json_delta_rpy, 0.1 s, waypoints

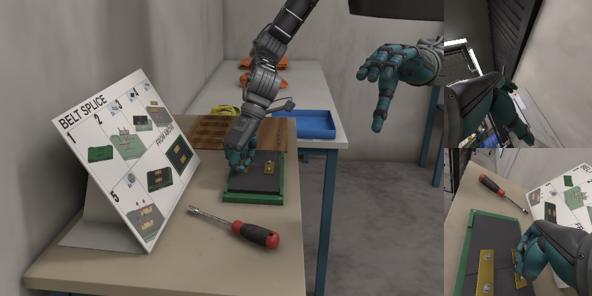R 509 -55 22, -6 -6 -100, 97 24 -7, 0, tips 15 35 107, 19 55 109, 7 45 63, -10 43 55. L 539 325 300, 79 22 -57, -55 -15 -82, 96, tips 15 12 123, 21 -106 124, 4 -106 125, -13 -107 122. Base. Camera 1045 698 479, -49 -78 -39, -84 54 -2

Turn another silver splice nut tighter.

{"right": {"position": {"x": -0.7, "y": -0.8, "z": -0.1}, "rotation": {"roll": -0.1, "pitch": 0.1, "yaw": -0.6}, "thumb": {"thumb_x": 0.3, "thumb_y": 0.0, "thumb_z": -0.5}, "index": {"index_x": 0.5, "index_y": -0.1, "index_z": -0.5}, "middle": {"middle_x": 0.0, "middle_y": 0.0, "middle_z": -0.1}, "ring": {"ring_x": 0.0, "ring_y": 0.1, "ring_z": 0.8}}, "left": {"position": {"x": -0.1, "y": -0.7, "z": -1.1}, "thumb": {"thumb_x": 0.0, "thumb_y": -0.1, "thumb_z": 0.0}, "index": {"index_x": 0.0, "index_y": 0.1, "index_z": 0.0}, "middle": {"middle_x": 0.0, "middle_y": 0.1, "middle_z": 0.0}}, "base": {"forward": -0.1, "left": -0.1, "turn_left": 0.0}}
